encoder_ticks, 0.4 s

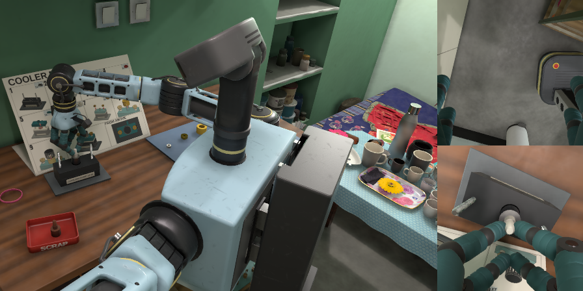R joints 84 19 -77 54 -101 96 127, 607 -156 106, 0 0 -100, 6 100 0, 4, tips 18 -10 131, 19 10 131, -19 6 131, -19 -6 130. L joints 31 119 -26 111 -64 88 -83, 337 472 221, 0 0 -100, 0 -100 0, 112, tips 19 66 131, 19 -66 131, -19 -66 131, -19 66 131. Torso joints 635. Base. Camera -160 576 811, 32 -78 -55, -89 -44 11
3006,2270,1174,2665,898,3137,3495,4,18,-10,131,19,10,131,-19,6,131,-19,-6,130,2395,3405,1748,3316,1320,3045,1100,112,19,66,131,19,-66,131,-19,-66,131,-19,66,131,635,0,0,2048

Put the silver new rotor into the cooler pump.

2998,2269,1171,2664,895,3128,3494,0,18,-5,130,19,3,128,-19,0,128,-19,-1,128,2395,3405,1748,3316,1320,3045,1100,112,19,66,131,19,-66,131,-19,-66,131,-19,66,131,635,0,0,2048
